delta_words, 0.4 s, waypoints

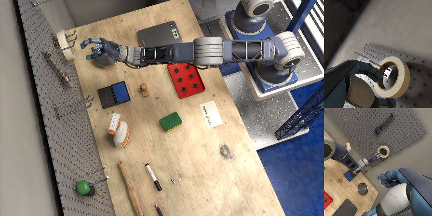R 146 817 819, 0 100 0, -95 0 -32, 81, tips 13 -10 103, 18 89 104, 3 90 105, -11 90 102. L -306 1064 642, -93 -1 -37, 9 96 -25, 44, tips 13 -11 104, 20 -68 105, 6 -68 106, -8 -34 55. Camera 1503, -2 93 36, 100 2 0

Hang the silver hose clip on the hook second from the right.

R right 0 tipaway 0 L right 40 down 2 away 5 tipaway 0 open 1t500500500i500499500m500500500r500500500
